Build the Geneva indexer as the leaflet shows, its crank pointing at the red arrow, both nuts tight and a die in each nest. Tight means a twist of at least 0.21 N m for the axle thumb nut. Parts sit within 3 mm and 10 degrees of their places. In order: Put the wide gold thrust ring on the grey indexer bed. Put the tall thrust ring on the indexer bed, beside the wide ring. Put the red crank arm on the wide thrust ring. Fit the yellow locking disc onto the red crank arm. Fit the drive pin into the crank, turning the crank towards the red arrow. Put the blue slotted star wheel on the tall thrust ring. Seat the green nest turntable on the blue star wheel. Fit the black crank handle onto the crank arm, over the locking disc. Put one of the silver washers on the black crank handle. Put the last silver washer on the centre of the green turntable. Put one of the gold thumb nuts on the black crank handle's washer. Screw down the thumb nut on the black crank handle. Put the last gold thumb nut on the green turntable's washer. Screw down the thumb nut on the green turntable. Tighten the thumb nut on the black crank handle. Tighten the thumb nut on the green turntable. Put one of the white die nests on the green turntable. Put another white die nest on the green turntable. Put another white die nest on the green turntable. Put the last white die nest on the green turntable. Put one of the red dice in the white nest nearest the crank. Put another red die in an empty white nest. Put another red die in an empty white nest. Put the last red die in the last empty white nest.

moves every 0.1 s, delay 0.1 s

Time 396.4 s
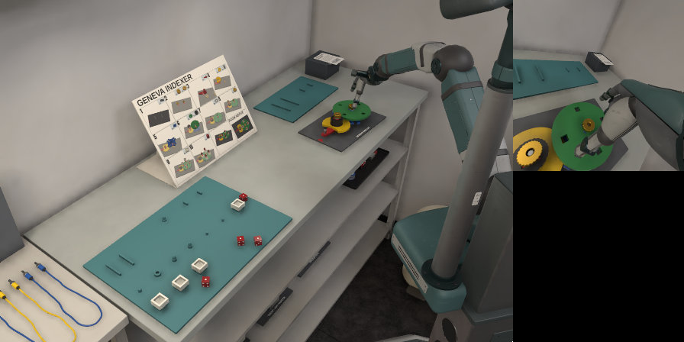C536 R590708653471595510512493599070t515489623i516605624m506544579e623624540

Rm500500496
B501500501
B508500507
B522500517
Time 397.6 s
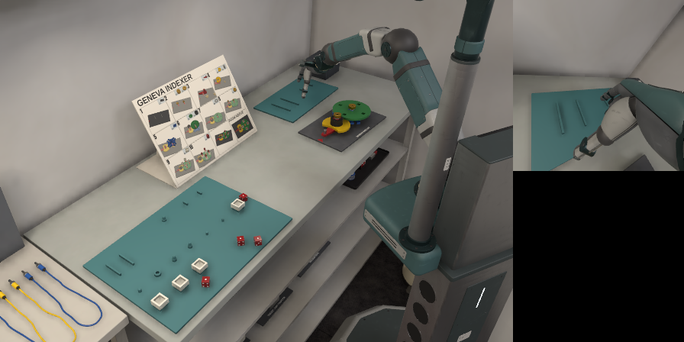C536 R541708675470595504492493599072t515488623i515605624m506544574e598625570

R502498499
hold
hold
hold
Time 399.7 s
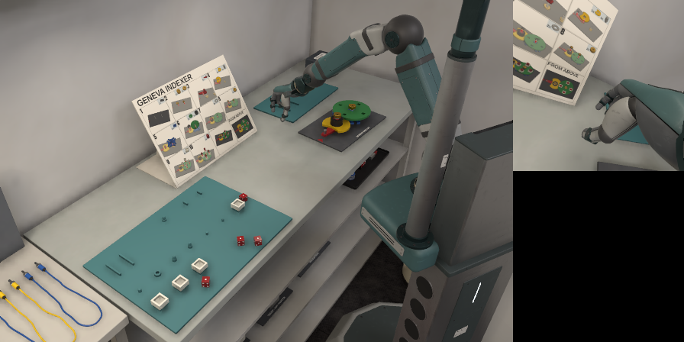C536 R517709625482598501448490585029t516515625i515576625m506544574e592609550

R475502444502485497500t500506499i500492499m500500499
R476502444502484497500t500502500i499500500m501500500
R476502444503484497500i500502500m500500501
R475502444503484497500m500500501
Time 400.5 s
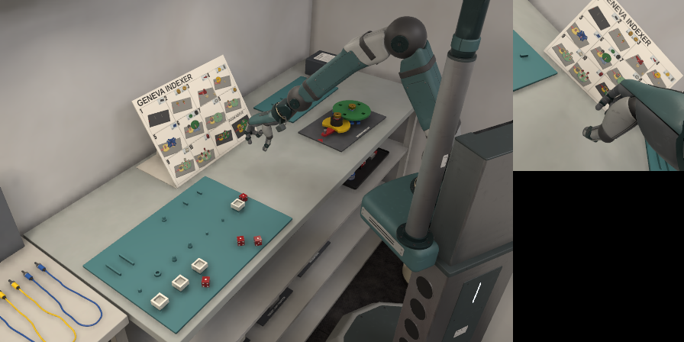C536 R498711579490599504414489550026t515518625i515575625m506543574e588604534

R476502443503483498500
R476502443503483498500
R476502443504483498500
R476502443504483499500
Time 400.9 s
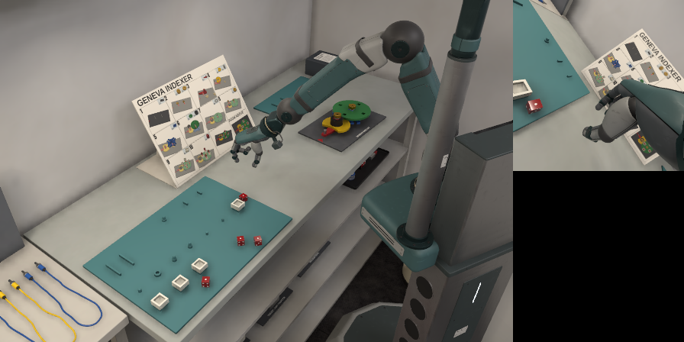C536 R489712557492599507404490527026t515518625i515575625m506543574e585604528

R477502442504483499500
R477502442503484499500
R477502443503484499500
R477502443504484500500
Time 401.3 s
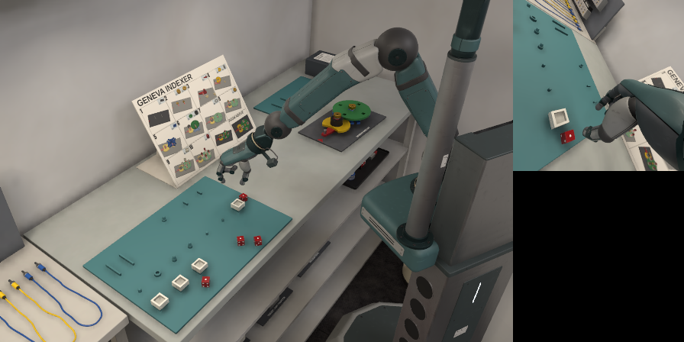C536 R479713534492599511400491502026t515518625i515575625m506543574e580606522

R478502442504484500500
R478502443504484500500
R478502443504485500500
R479502443504485500500
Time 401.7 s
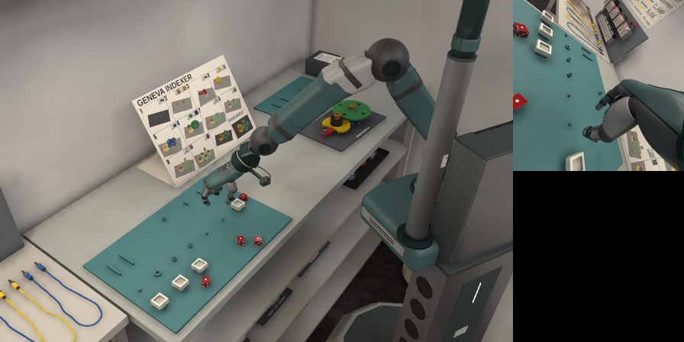C536 R470714511489598516403493478026t515518625i515575625m506543574e574610515

R479502443504485500500
R479502443504486501500
R478502443503486501500
R479502444504487501500
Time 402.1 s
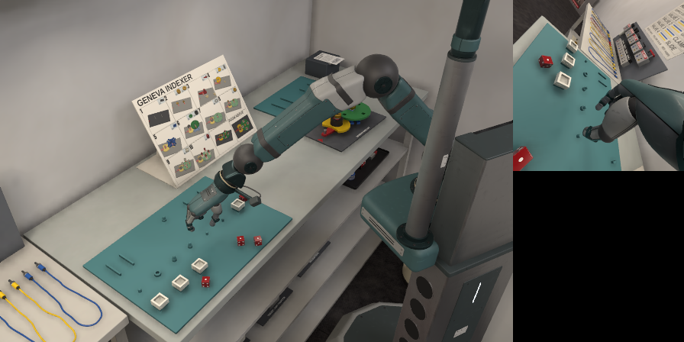C536 R460715488486597519410495458026t515518625i515575625m506543574e567616506

R479502444504487501500
R479502444504487502500
R479502444504487502500
R480502444503488502500
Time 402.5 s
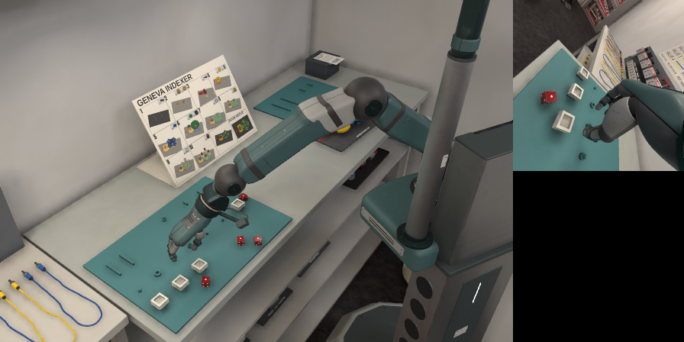C536 R451716465481596522420497440026t515518625i515575625m506543574e559625497

R480502445503489502500
R481503448503489502500
R485506459503491501500
R490508473502494501500
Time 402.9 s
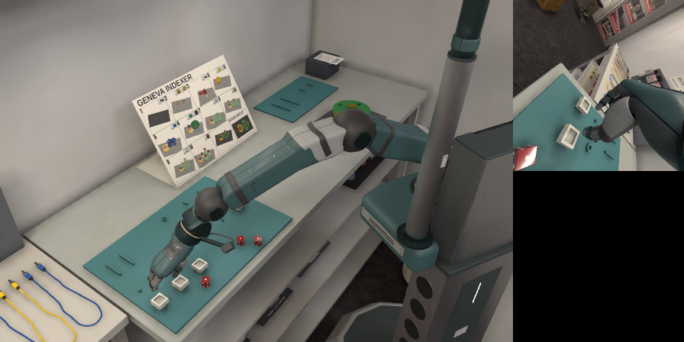C536 R442717444476594524431500428026t515518625i515575625m506543574e552639487

R496507487
R499505495
R500502499
hold
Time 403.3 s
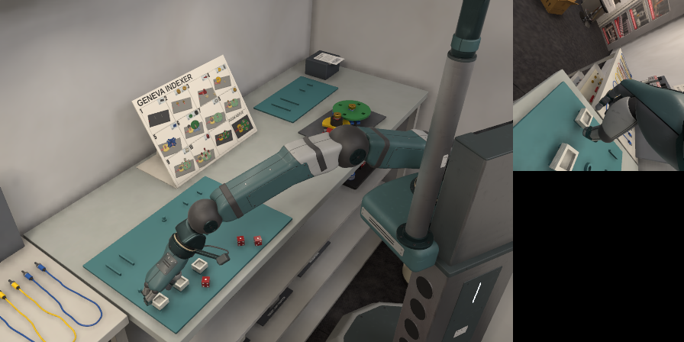C536 R440720439474594524433501426026t515518625i515575625m506543574e550648483

hold
R500500500
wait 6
R500499501
hold
hold
hold
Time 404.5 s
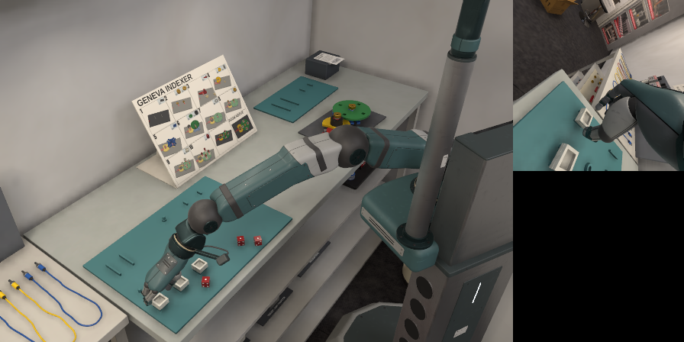C536 R440720439474594524433500426026t515518625i515575625m506543574e550648483

R500505500500499501500
R499510501
R499512501
R500511501
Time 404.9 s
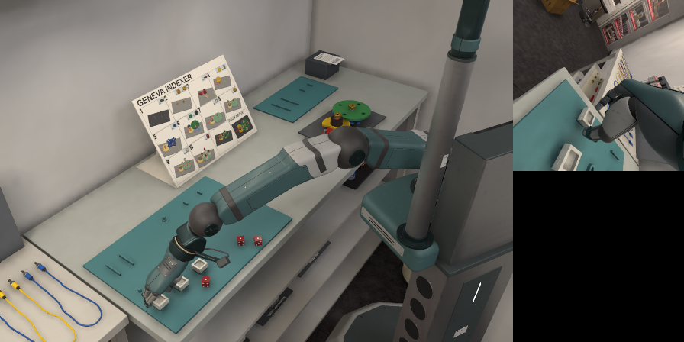C536 R440723439473593524433500425026t515518625i515575625m506543574e549648483

R501507500
R500503500
R500501500
hold
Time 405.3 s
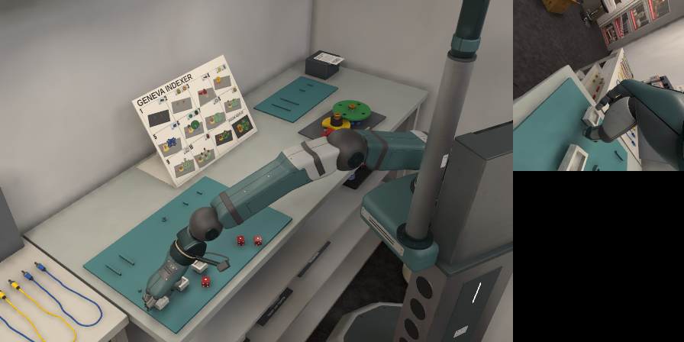C536 R440725439473593524433500425026t515518625i515575625m506543574e549650483

Rt500507500i500494500
Rt500513500i500488500
hold
Rt500505499i500496499m500500499
